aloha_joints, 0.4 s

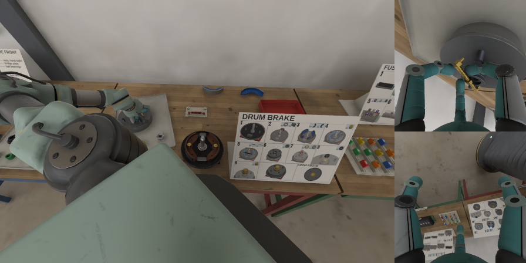R joints -10 123 25 108 -91 110 83, 362 -404 458, 0 0 -100, 0 100 0, 142, tips 0 -82 147, 71 41 147, -71 41 147. L joints 103 113 -139 107 -159 52 -133, 228 681 66, 31 41 -86, -75 -45 -49, 24, tips 0 20 133, 17 -10 133, -18 -10 133. Torso joints 493. Base. Head 48 54. Camera 72 55 679, 39 44 -81, 74 -67 0
[1.792, 1.968, -2.418, 1.869, -2.771, 0.904, -2.328, 0.17, 0.000, 0.020, 0.133, 0.017, -0.010, 0.133, -0.018, -0.010, 0.133, -0.183, 2.140, 0.434, 1.893, -1.594, 1.918, 1.456, 1.00, 0.000, -0.082, 0.147, 0.071, 0.041, 0.147, -0.071, 0.041, 0.147, 0.493, 0.000, 0.000, 0.000, 0.836, 0.942]

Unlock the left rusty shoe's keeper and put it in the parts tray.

[1.730, 1.994, -2.322, 1.917, -2.749, 0.942, -2.370, 0.17, 0.000, 0.020, 0.133, 0.017, -0.010, 0.133, -0.017, -0.010, 0.132, -0.182, 2.140, 0.434, 1.893, -1.595, 1.918, 1.456, 1.00, 0.000, -0.082, 0.147, 0.071, 0.041, 0.147, -0.071, 0.041, 0.147, 0.493, 0.000, 0.000, 0.000, 0.836, 0.942]
